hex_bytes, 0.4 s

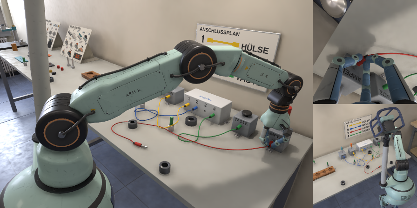R 431 522 687, 3 100 3, -84 1 54, 6, tips 0 -15 146, 7 7 144, -4 7 143. Base. Camera 574, 0 46 89, 100 0 0

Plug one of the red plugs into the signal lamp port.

7947E880B8386B780CF7F8008008007F17F87F680F7F97F5800800800
